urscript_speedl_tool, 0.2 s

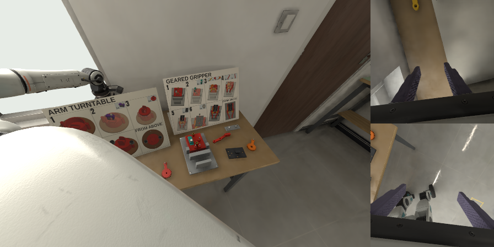R 393 272 -31, 0 100 0, 52 0 -85, 128. L -379 512 479, 0 100 1, 21 1 -98, 58. Base. Head 34 49. Camera 569, 0 75 66, 100 0 0

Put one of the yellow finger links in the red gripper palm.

speedl(in_tool([0.000, 0.000, 0.000, 0.00, 0.00, 0.00]), a=5) # right
rq_move(0) # right
speedl(in_tool([0.146, -0.006, 0.044, 0.00, 0.00, 0.00]), a=5) # left
rq_move(139) # left
set_base([0.000, 0.000, 0.00])
set_head([0.00, 0.00])
